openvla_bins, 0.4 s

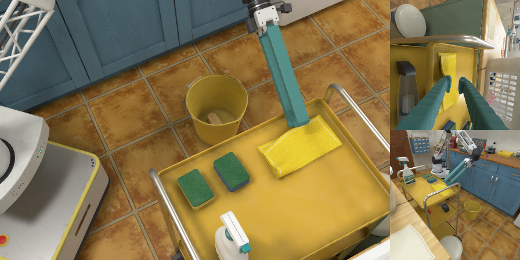R 283 -35 1250, 33 94 5, 12 1 -99, 22. Camera 1963, -5 -48 -87

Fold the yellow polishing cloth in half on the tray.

107 127 100 163 156 156 30
